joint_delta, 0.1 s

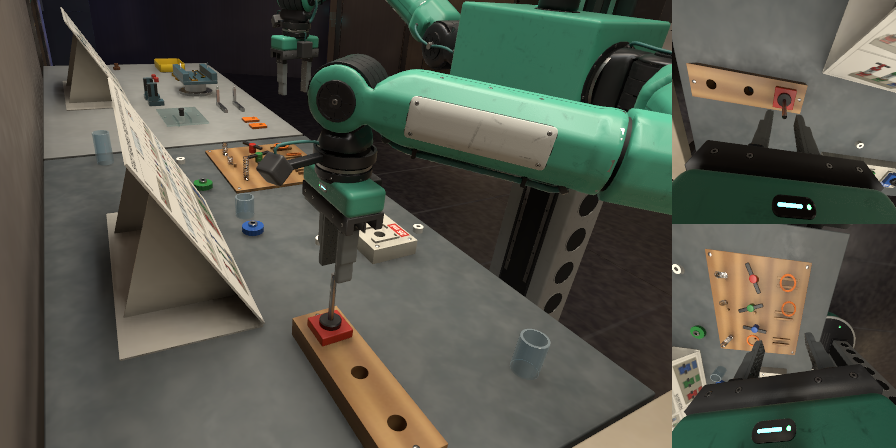R joints -1 116 1 127 -69 74 -72, 403 -420 185, 0 0 -100, -96 -28 0, 60. L joints 91 43 -87 92 -89 94 -131, 637 239 132, 0 0 -100, 0 -100 0, 31. Torso joints 580. Base. Camera 888 658 453, -45 -76 -48, -88 47 7

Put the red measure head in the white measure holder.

L479498494497489481499500 B500500500
